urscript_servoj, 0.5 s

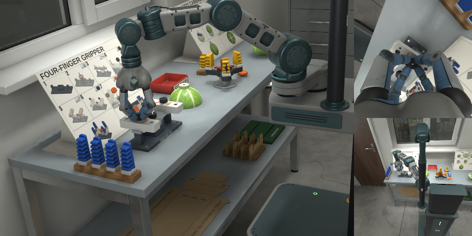R joints -80 37 46 54 1 80 52, 459 505 108, 0 0 -100, 99 -16 0, 21, tips 0 -21 154, 19 0 156, 0 19 154, -19 0 155. Torso joints 459. Base. Camera -386 1677 706, 47 -79 -40, -87 -48 -9
servoj([-1.3891, 0.6397, 0.8089, 0.9407, 0.0126, 1.3915, 0.9020])
rq_move(221)
set_thumb([0.000, -0.021, 0.154])
set_index([0.019, 0.000, 0.156])
set_middle([0.000, 0.019, 0.154])
set_ring([-0.019, 0.000, 0.155])
set_torso([0.459])
set_base([0.000, 0.000, 0.0000])

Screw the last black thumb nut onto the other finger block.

servoj([-1.4311, 0.6939, 0.8267, 0.9078, 0.0117, 1.4064, 2.0026])
rq_move(245)
set_thumb([0.000, 0.000, 0.142])
set_index([-0.019, 0.000, 0.128])
set_middle([0.000, -0.016, 0.130])
set_ring([0.017, 0.000, 0.128])
set_base([0.000, 0.000, 0.0004])
